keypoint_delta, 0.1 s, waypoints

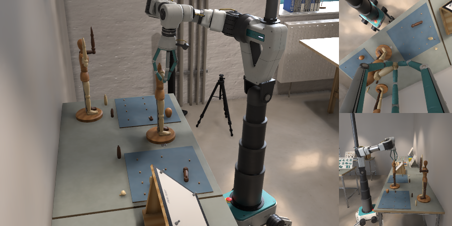R -27 686 1615, -10 99 2, -78 -6 -62, 16, tips 0 -15 200, 12 7 199, -13 7 199. Base. Camera 1050, 0 47 88, 100 0 0

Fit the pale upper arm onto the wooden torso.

R500495514492501467515500485t500509497i493495497m509492496 B500501500
